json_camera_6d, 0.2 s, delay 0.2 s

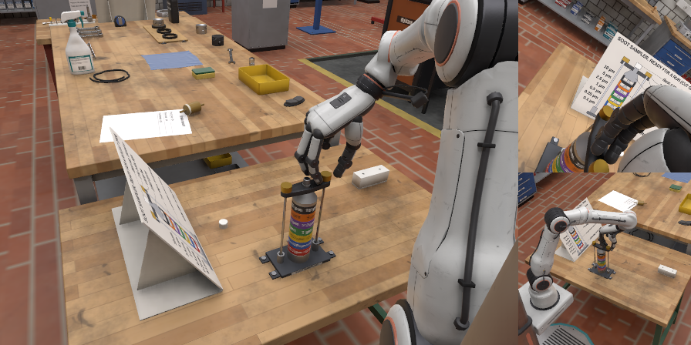R 156 -2 870, -3 83 55, -97 12 -23, 32, tips 21 40 177, 34 93 178, 9 93 178, -14 57 94, -30 56 84. Base. Camera 725, 3 -84 -55
{"arm": {"position": [0.156, -0.002, 0.870], "rotation": [0.257, 0.540, -0.801, -0.966, 0.119, -0.230], "gripper": 0.032, "thumb": [0.021, 0.040, 0.177], "index": [0.034, 0.093, 0.178], "middle": [0.009, 0.093, 0.178], "ring": [-0.014, 0.057, 0.094], "little": [-0.030, 0.056, 0.084]}, "base": [0.000, 0.000, 0.000]}

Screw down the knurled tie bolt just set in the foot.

{"arm": {"position": [0.156, -0.001, 0.868], "rotation": [0.261, 0.534, -0.804, -0.965, 0.121, -0.232], "gripper": 0.032, "thumb": [0.021, 0.040, 0.177], "index": [0.034, 0.093, 0.178], "middle": [0.009, 0.094, 0.178], "ring": [-0.014, 0.057, 0.093], "little": [-0.030, 0.056, 0.085]}, "base": [0.000, 0.000, 0.000]}
